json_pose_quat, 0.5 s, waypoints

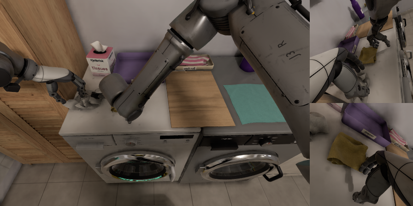R 526 101 24, -17 -1 -99, 94 -29 -16, 59, tips 12 13 134, 25 88 136, 7 88 135, -11 89 132. L 521 315 138, 0 0 -100, -62 79 0, 49, tips 13 -19 134, 25 -83 136, 7 -83 135, -11 -84 131. Base. Head 0 49. Camera 133 3 551, 66 0 -75, 0 -100 0
{"right": {"position": [0.526, 0.101, 0.024], "rotation": [0.047, -0.801, -0.593, 0.070], "gripper": 0.059, "thumb": [0.012, 0.013, 0.134], "index": [0.025, 0.088, 0.136], "middle": [0.007, 0.088, 0.135], "ring": [-0.011, 0.089, 0.132]}, "left": {"position": [0.521, 0.315, 0.138], "rotation": [0.001, -0.328, 0.945, -0.001], "gripper": 0.049, "thumb": [0.013, -0.019, 0.134], "index": [0.025, -0.083, 0.136], "middle": [0.007, -0.083, 0.135], "ring": [-0.011, -0.084, 0.131]}, "base": [0.000, 0.000, 0.000], "head": [0.000, 0.851]}

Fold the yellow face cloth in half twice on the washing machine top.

{"right": {"position": [0.524, 0.092, 0.048], "rotation": [0.043, -0.801, -0.592, 0.073], "index": [0.025, 0.089, 0.136]}, "left": {"position": [0.522, 0.315, 0.138]}}
